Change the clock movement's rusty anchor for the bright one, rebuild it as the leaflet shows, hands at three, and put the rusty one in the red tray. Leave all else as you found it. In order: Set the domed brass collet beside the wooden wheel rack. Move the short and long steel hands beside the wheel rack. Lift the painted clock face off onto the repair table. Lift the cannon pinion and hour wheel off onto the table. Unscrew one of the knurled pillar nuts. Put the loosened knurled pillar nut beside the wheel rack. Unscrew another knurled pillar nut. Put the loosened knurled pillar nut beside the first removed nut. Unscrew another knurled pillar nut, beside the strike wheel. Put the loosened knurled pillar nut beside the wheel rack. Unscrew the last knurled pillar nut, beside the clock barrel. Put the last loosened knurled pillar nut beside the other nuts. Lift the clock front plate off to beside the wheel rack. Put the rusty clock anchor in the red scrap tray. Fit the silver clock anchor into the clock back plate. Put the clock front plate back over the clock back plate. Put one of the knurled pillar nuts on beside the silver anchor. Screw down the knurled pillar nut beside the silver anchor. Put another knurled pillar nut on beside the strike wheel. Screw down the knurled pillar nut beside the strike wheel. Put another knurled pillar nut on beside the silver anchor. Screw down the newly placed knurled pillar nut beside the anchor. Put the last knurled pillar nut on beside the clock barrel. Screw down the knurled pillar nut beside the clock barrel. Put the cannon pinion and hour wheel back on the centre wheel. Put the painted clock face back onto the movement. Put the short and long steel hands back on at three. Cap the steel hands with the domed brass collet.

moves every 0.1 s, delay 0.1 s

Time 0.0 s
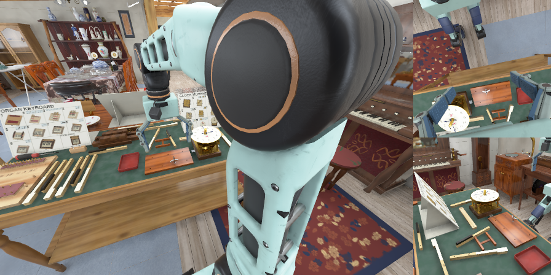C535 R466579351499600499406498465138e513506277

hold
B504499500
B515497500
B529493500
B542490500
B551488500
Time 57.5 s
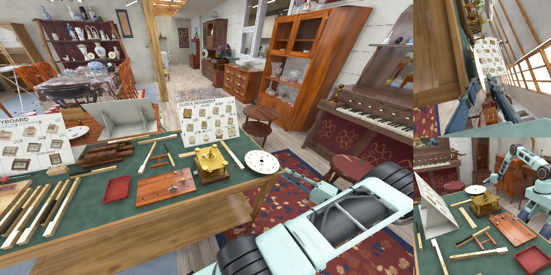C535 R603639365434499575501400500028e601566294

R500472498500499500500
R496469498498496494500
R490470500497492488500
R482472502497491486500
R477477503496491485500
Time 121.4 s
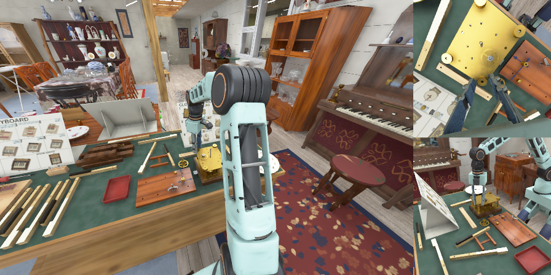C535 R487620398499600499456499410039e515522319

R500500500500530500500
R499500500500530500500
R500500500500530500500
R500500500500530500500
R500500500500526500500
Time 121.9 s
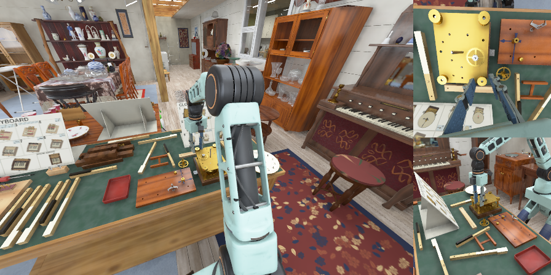C535 R487620397499600500414499449039e512521318

R500500500500513500500
hold
hold
R500500500500500500500
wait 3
R500500500500500500461
hold
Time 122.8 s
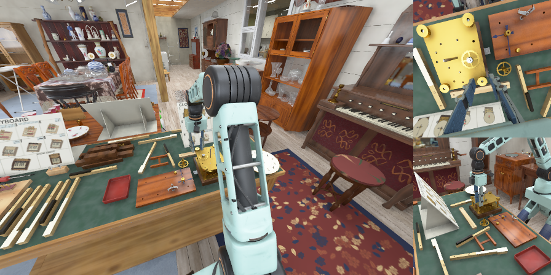C535 R488620397499600500406499465039e510521317

hold
hold
hold
hold
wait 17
R500500500500494500500
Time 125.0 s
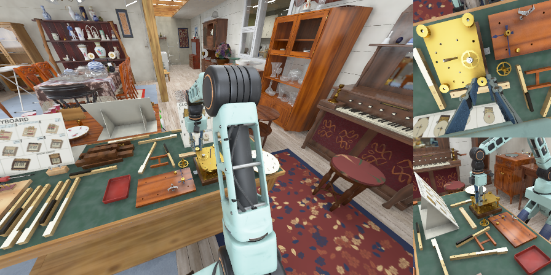C535 R488620397499600500406499465025e510521317

R500500500500478500500
R500500500500466500500
R500500500500462500500
R500500500500461500500
R500500500500460500500
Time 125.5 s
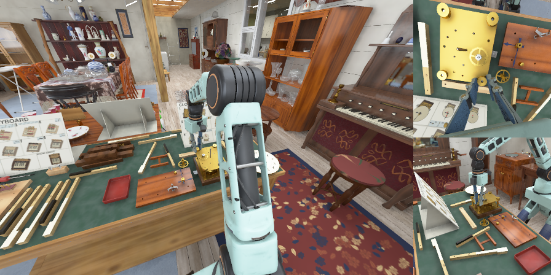C535 R487620398499600500430499429025e513521318

R500500500500461500500
R500500500500462500500
R500500500500462500500
R500500500500461500500
R500500500500461500500
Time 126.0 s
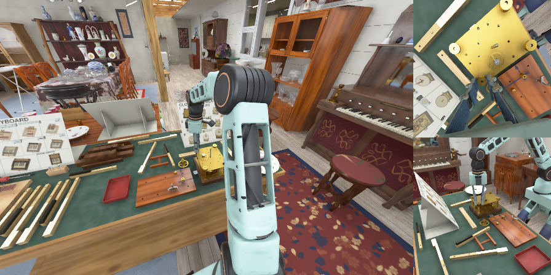C535 R487620398499600499497499400025e517522319

R500500500500461500500
R500500500500461500500
R500500500500461500500
R500500500500461500500
R500500500500461500500
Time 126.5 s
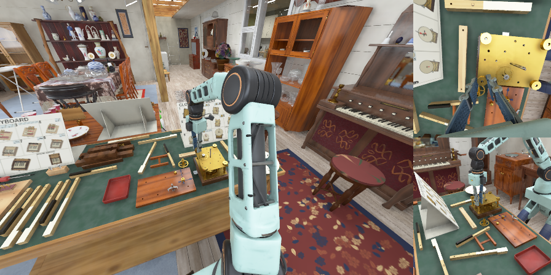C535 R486620397500600499566499425025e522523321

R500500500500462500500
R500500500500461500500
R500500500500461500500
R500500500500460500500
R500500500500460500500
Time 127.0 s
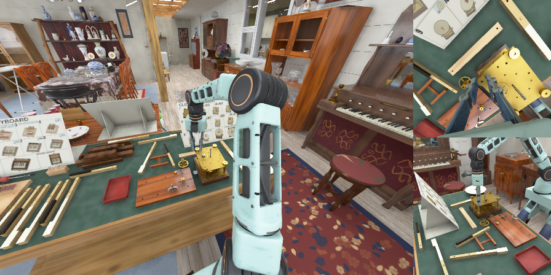C535 R486620397501600499599499490025e526525323

R500500500500467500500
R500500500500483500500
hold
hold
R500500500500500500500
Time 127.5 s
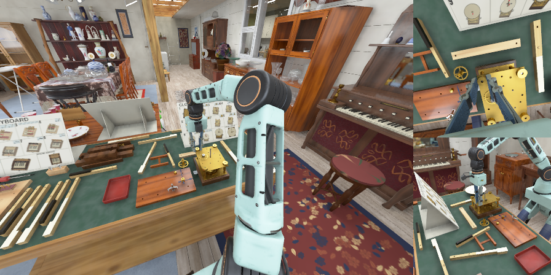C535 R486620396501600500593499535025e529526324

hold
R500499500
hold
hold
R500498500
hold
R500500500
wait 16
R500500500500500500515
R500500500500500500514
hold
hold
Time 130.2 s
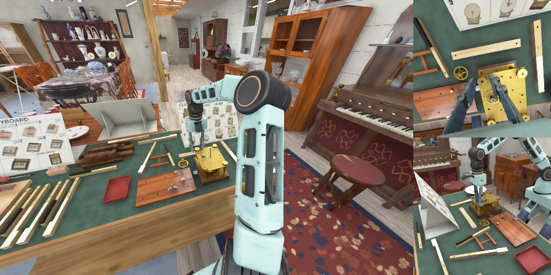C535 R486620396501600500593499536039e529526324

hold
hold
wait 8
R500500500500505500500
R500500500500517500500
R500500500500526500500
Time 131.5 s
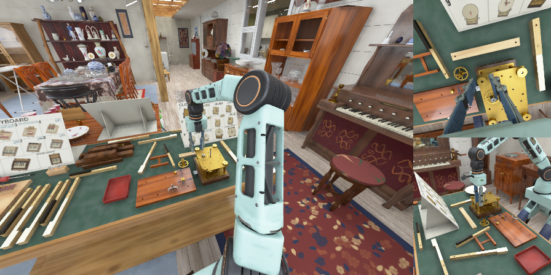C535 R486620396501600500596499529039e529526324

R500500500500529500500
R499500500500531500500
R500500500500530500500
R500500500500530500500
R500500500500530500500
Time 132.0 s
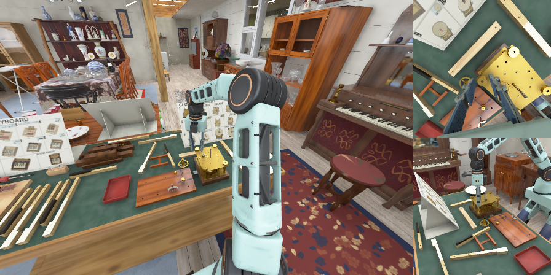C535 R486620397501600499596499473039e525525323

R499500500500530500500
R500500500500530500500
R500500500500530500500
R500499500500530500500
R500499500500530500500
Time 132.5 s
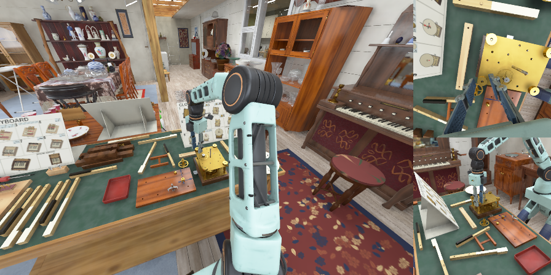C535 R486620397500600499565499424039e522523321

R501500500500530500500
R500501500500529500500
R500500500500530500500
R500500500500530500500
R500500500500530500500
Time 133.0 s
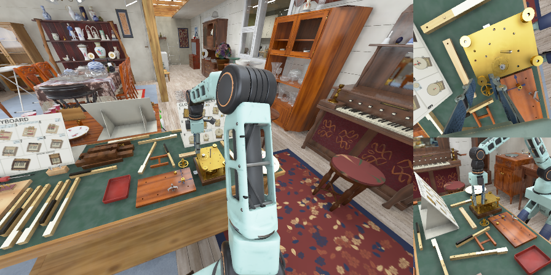C535 R487620398499600499513499401039e518522319

R500500500500530500500
R500500500500530500500
R500500500500530500500
R500500500500530500500
R500500500500530500500
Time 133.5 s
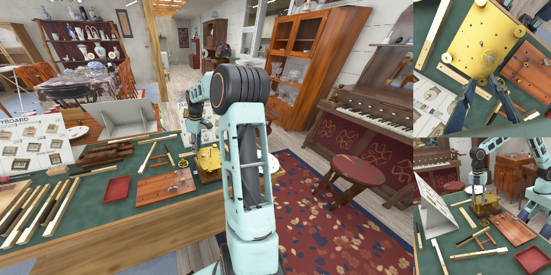C535 R487620398499600500457499410039e514521318

R500500499500530500500
R500500500500530500500
R500500500500530500500
R500500500500530500500
R500500500500526500500
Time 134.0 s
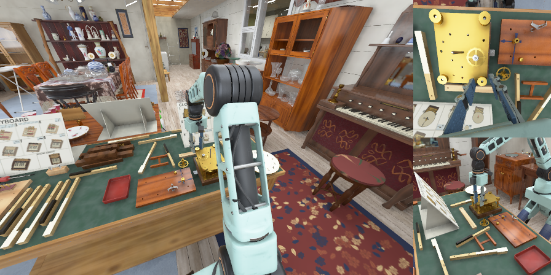C535 R487620397499600500414499448039e511521317

R500500500500514501500
hold
R500500501
hold
hold
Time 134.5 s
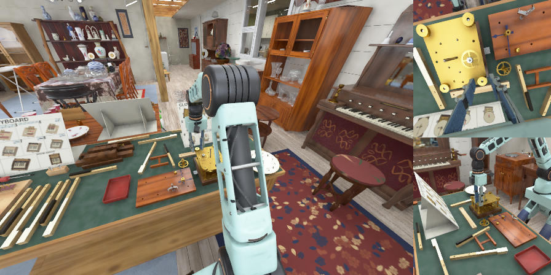C535 R488620397498600501406499465039e510521317

hold
hold
R500500500500500500461
hold
hold
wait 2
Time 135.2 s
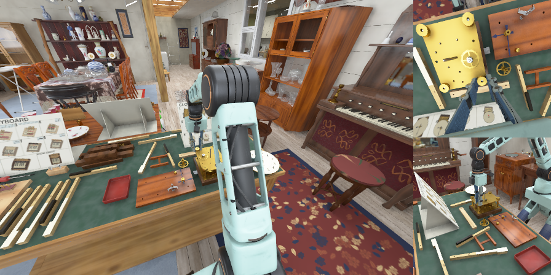C535 R487620397498600501406499465025e510521317

hold
hold
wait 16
R500500500500494499500
R500500500500478499500
R500500500500466500500
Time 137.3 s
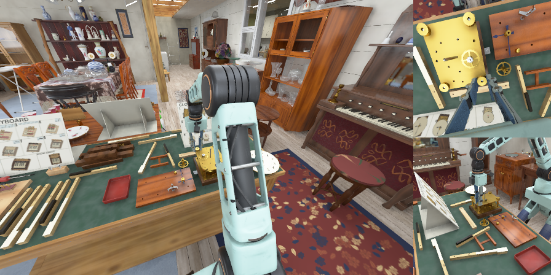C535 R487620397498600501408499461025e510521317

R500500500500461500500
R500500500500461500500
R500500500500461500500
R500500500500462500500
R500500500500461500500
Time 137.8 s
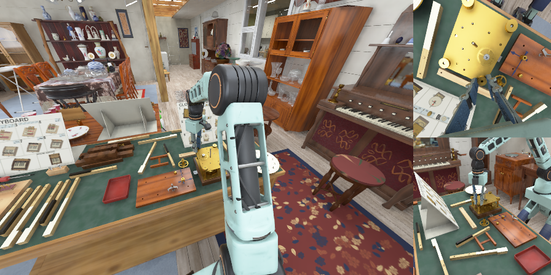C535 R487620398499600499455499411025e514522318

R500500500500461500500
R500500500501461500500
R500500500501461500500
R500500500500461500500
R500500500500462500500
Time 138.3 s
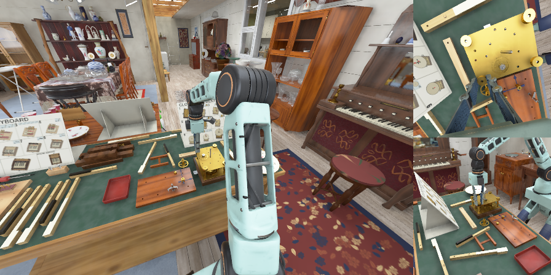C535 R486620398499600499529499404025e518522320

R500500500500461500500
R500500500500461500500
R501500500501461500500
R501500500500461500500
R500500500500461500500
